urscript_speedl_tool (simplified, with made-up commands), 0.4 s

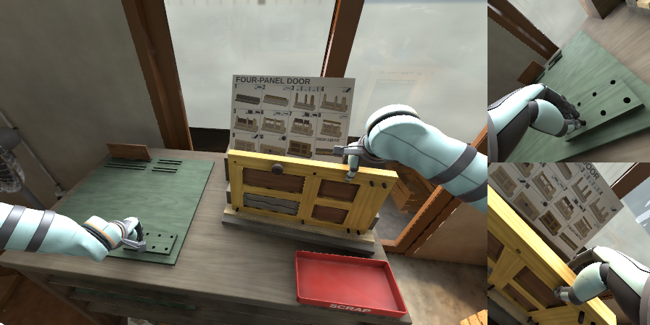R 261 365 407, 0 100 0, 25 0 97, 17, tips 14 22 105, 20 52 105, 6 52 105. L -316 561 343, -5 100 3, 15 3 -99, 1, tips 13 -31 104, 20 -44 105, 5 -45 106. Base. Head 14 36. Camera 1459, -1 63 78, 100 1 0

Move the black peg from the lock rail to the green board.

right: speedl(in_tool([0.000, 0.000, 0.000, 0.00, 0.00, 0.00]), a=5)
right: rq_move(249)
right: set_thumb([0.000, 0.000, 0.000])
right: set_index([0.000, 0.000, 0.000])
right: set_middle([0.000, 0.000, 0.000])
left: speedl(in_tool([0.009, -0.002, 0.005, 0.00, 0.00, 0.00]), a=5)
left: rq_move(255)
left: set_thumb([0.000, 0.000, 0.000])
left: set_index([0.000, 0.000, 0.000])
left: set_middle([0.000, 0.000, 0.000])
set_base([0.000, 0.000, 0.000])
set_head([0.00, 0.00])
